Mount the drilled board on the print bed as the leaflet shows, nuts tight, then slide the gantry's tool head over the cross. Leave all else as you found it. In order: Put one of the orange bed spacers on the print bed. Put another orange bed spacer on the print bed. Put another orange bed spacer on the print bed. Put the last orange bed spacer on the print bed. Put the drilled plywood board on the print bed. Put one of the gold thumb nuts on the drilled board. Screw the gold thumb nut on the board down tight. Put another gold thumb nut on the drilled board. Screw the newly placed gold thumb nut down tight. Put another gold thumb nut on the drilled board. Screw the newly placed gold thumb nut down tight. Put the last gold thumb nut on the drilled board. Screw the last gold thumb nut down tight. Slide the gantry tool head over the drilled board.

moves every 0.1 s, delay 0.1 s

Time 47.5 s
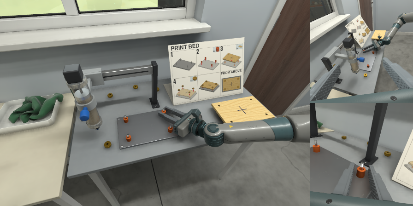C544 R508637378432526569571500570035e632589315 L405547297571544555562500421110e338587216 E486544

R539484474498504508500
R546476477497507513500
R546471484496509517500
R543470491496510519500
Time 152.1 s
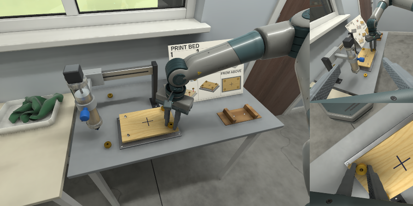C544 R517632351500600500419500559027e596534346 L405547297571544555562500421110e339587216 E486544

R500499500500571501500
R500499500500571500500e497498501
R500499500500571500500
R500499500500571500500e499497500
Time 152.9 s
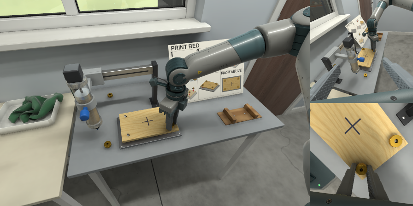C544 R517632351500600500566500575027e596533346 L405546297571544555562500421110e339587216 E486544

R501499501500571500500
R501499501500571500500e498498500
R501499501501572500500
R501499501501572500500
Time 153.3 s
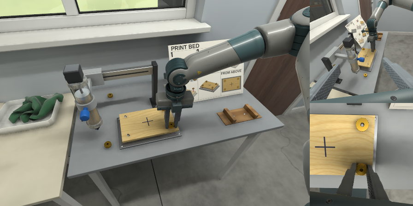C544 R517632351500600500600500501027e596532346 L405547297571544555562500421110e339587216 E486544

R501499501500571500500e499497500
R501499501500571500500
R501499501500567500500
R501499501500548500500
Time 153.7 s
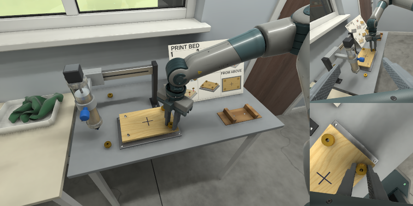C544 R517632351499600500568500427027e595531346 L405547297571544556562500421110e339587216 E486544

R501499501500526500500
hold
hold
hold
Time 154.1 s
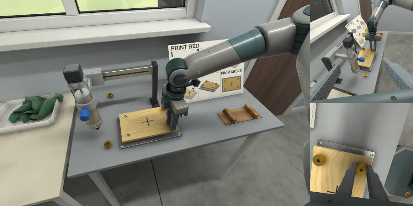C544 R517632351499600500532500405027e595532346 L405547297571544555562500421110e339587216 E486544

hold
R501499501500500500510
R501499501500500500509
hold
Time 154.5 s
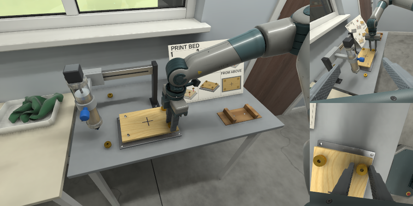C544 R517632351499600500531500405037e595532345 L405547297571544555562500421110e339587216 E486544

hold
R501499498500487500500e499497500
R501499499500465500500
R501499499501444500500
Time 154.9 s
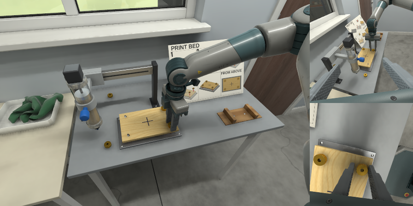C544 R517632351499600500538500407036e595531345 L405547297571544555562500421110e339587216 E486544

R501499499501433500500e498503501
R501499499501430500500
R501499499500429500500e498502501
R501500499500429500500
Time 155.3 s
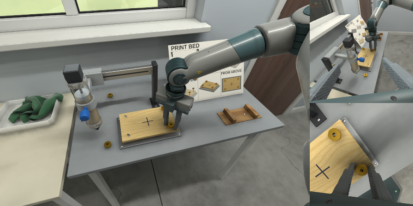C544 R517632351500600500591500459036e595532345 L405547297571544555562500421110e339587216 E486544

R501500500500429500500e501500500
R501500500501429500500
R501499500501429500500
R501499499500429500500e499502501
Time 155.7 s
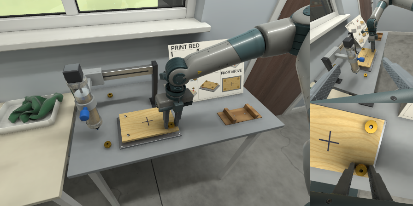C544 R517632351500600500592500540036e595532345 L405546297571544555562500421110e339587216 E486544

R501499499500429500500
R501499499500429500500
R501500499500429500500e502501500
R501499500500429500500
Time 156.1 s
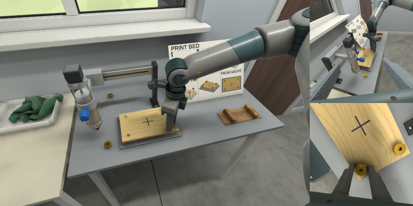C544 R517632351500600500532500595036e596533346 L405547297571544555562500421110e339587216 E486544

R501499500500429500500
R501499499500429500500e501500500
R501499499500429500500
R501499499500429500500
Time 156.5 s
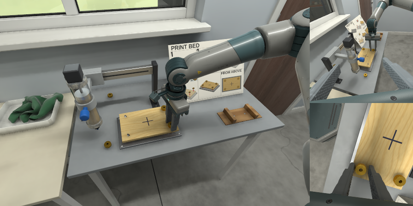C544 R517632351500600500451500587036e596533346 L405546297571544555562500421110e339587216 E486544

R501499499500429500500e499502501
R501500500500429500500
R501500500500429500500e499500501
R501500499501429500500
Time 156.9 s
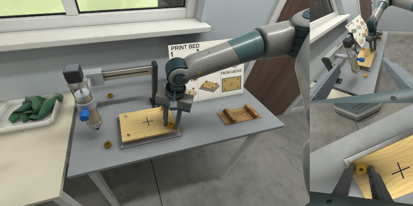C544 R517632351500600500405500532036e596534346 L405547297571544555562500421110e339587216 E486544

R501499499501429500500
R501499499500442500500e501500500
R501499499500464500500
hold
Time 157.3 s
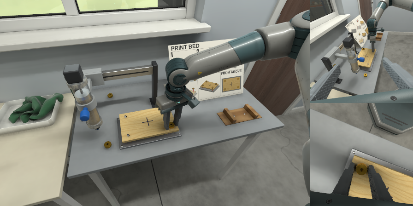C544 R517632351500600500414500449036e596534346 L405547297571544555562500421110e339587216 E486544

hold
R501499500500499500464
hold
hold
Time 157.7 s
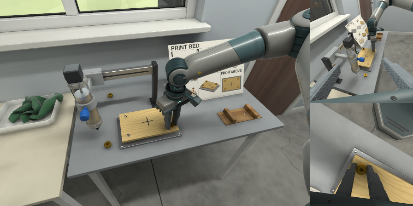C544 R517632351500600500418500442028e596534346 L405547297571544555562500421110e339587216 E486544

hold
R501500500500512500500
R501500500500533500500
R501500500500552500500e500499500
R501500500500562500500
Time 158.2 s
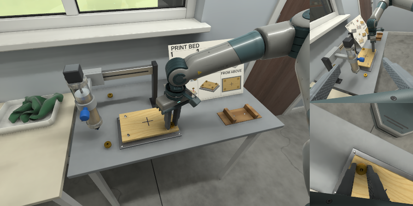C544 R517632351500600500412500453027e596534346 L405547297571544555562500421110e339587216 E486544

R501500500500565500500
R501499500500566500500e499500501
R501499500500567500500
R501499500500567500500e499496500
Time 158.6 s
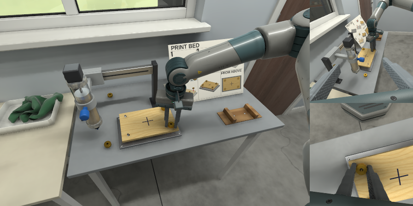C544 R517631351500600500403500525027e596534346 L405546297571544555562500421110e338587216 E486544

R501499500500567500500
R500499500500566500500
R500499500500566500500e498499501
R500499500500566501500
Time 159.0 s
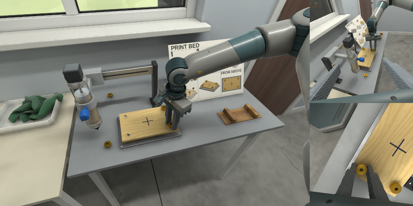C544 R517631351500600500449500586027e596533346 L405546297571544555562500421110e339587216 E486544

R500499500500567501500e499498500
R500499500500567501500
R500499501500567501500e499498500
R500499501500567501500
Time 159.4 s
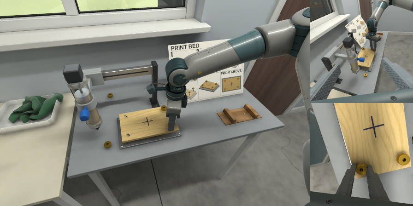C544 R517632351500600500524500597027e596533346 L405547297571544555562500421110e339587216 E486544

R500499501500566501500
R500499501500566501500e498499500
R500499501500566501500
R500499501500567500500
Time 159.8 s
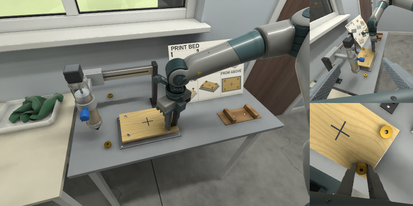C544 R517632351500600500585500553027e596533346 L405547297571544556562500421110e339587216 E486544

R501499501500567500500e499498500
R501499501500567500500
R501499501500567500500e498496500
R501499499500567500500
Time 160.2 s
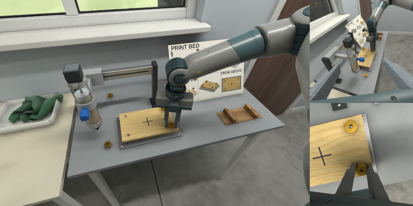C544 R517632351500600500598500478028e595532345 L405547297571544555562500421110e339587216 E486544

R500499499500556500500
R500499499500536500500
hold
hold
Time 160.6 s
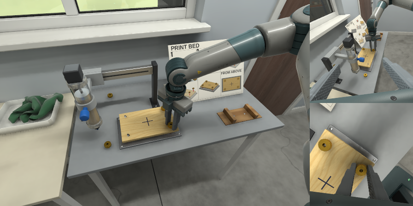C544 R517632351500600500564500423028e595531346 L405547297571544556562500421110e339587216 E486544

hold
hold
R500499500500508501500
R500499500500516501500
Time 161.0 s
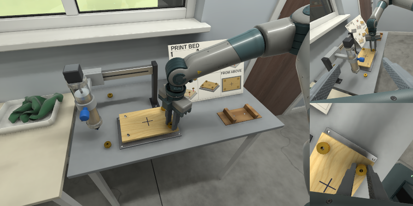C544 R517632351500600500561500421027e595531346 L405547297571544555562500421110e339587216 E486544

R500499500501515501500
hold
hold
R499499500500502500500
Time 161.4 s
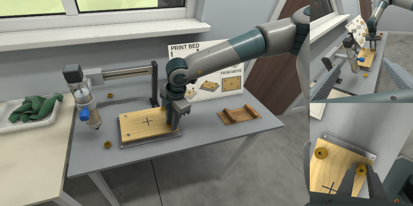C544 R517632351500600500550500413027e595532345 L405547297571544555562500421110e339587216 E486544

hold
hold
hold
R500499500500500501514
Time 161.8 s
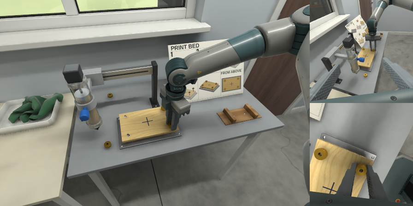C544 R517632351500600500548500412027e595532346 L405547297571544555562500421110e338587216 E486544

hold
hold
hold
R501499499500488500500e496498501
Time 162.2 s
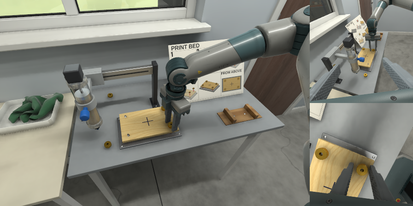C544 R517632351500600500548500412041e596532345 L405547297571544555562500421110e339587216 E486544

R501499499500466500500
R501499499501445500500
R501500499501433500500e500500500
R501500499501430500500
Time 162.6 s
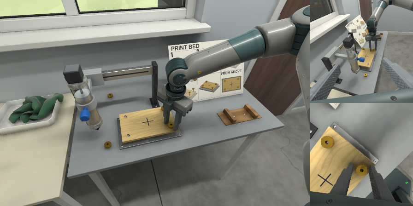C544 R517632351500600500579500439041e596532345 L405547297571544556562500421110e339588216 E486544

R501499499500429500500
R501499499500429500500e501502500
R501499500500429500500
R501500500500429500500
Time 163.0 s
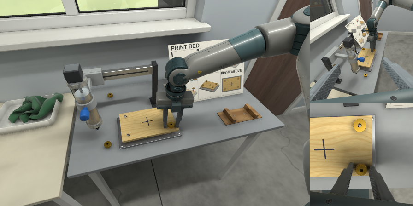C544 R517632351500600500599500517041e596532345 L405546297571544555562500421110e339587216 E486544

R500499500500429500500e500501501
R501499499500429500500
R501499499501429500500
R501500499501429500500e501501500
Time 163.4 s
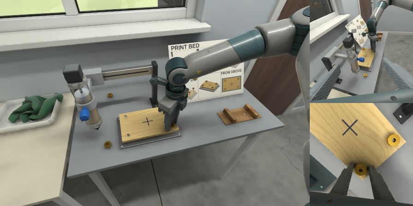C544 R517632351500600500554500584041e596532345 L405547297571544555562500421110e339587216 E486544

R501500499500429500500
R501499500500429500500
R501499500500429500500e501500500
R501494499500442500500
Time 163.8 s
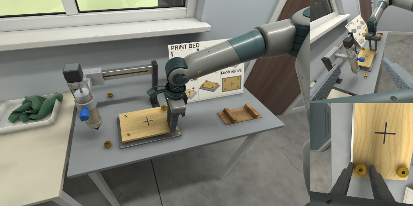C544 R517631351500600500484500599041e596533346 L405546297571544555562500421110e339587216 E486544

R501486499500464500500
R496477497500485502500
R487472493499498504500
R473471487498504508500
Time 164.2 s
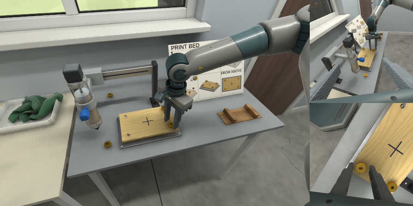C544 R516627350499600500437499577041e596531345 L405546297571544555562500421110e339587216 E486544

R458475480496508512500e489494503
R446481476495510514510e483499507
R439488474494511515500e476504510
R436497476493512515500e470510512
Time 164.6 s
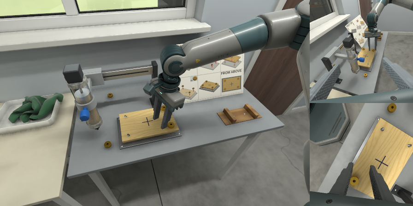C544 R504620345488599497443495582042e594528345 L405547297571544555562500421110e339587216 E486544

R436506480493513514500
R435512484493513514500
R435516487492513513500
R435517489492513514500
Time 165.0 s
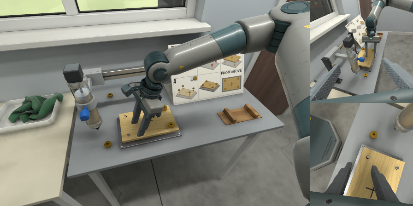C544 R479621338470595492458494590051e583532350 L405546297571544555562500421110e339587216 E486544

R436517491491512514500e466533511
R443519492492511513500e467531508
R453522494494509510500e471530506
R468520496496506507500
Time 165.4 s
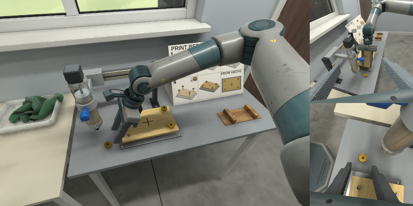C544 R458628335456589488471499596051e571543354 L405547297571544556562500421110e339587216 E486544

R483512498
hold
hold
R501500499
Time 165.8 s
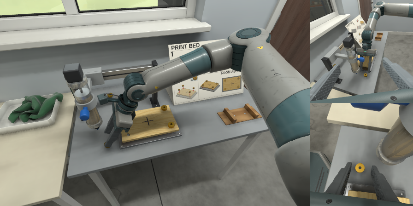C544 R452631334451587487475500597051e566548354 L405546297571544555562500421110e339586216 E486544

hold
hold
hold
R500507499
R498515498
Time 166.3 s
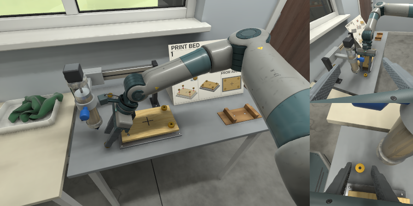C544 R452631334451586487475500597051e566549354 L405546297571544555562500421110e339586216 E486544

R497522497
R497522497
R498516497
R499510498
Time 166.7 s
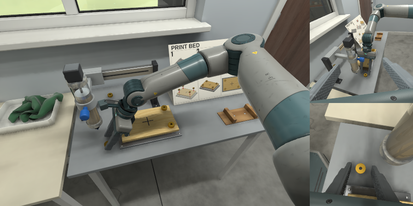C544 R451638333451586487475500597051e564553355 L405546297571544555562500421110e339586216 E486544

hold
hold
hold
R501499499500500500460
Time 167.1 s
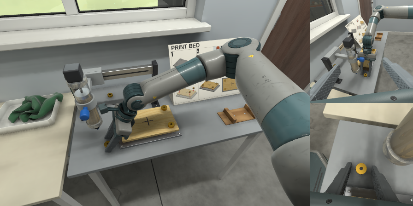C544 R451640333451586487475500597051e563555355 L405546297571544555562500421110e339586216 E486544

R501499499500500500460
R501499499500500500460
R501499499500500500490
R501498499500500500490
R501494499500500500490
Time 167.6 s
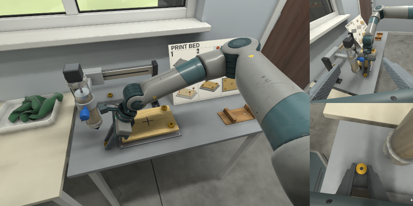C544 R451640333451587487475500597027e563555355 L405546297571544555562500421110e339586216 E486544

R500489500
R501484500
R501482500e500486500
R501486499
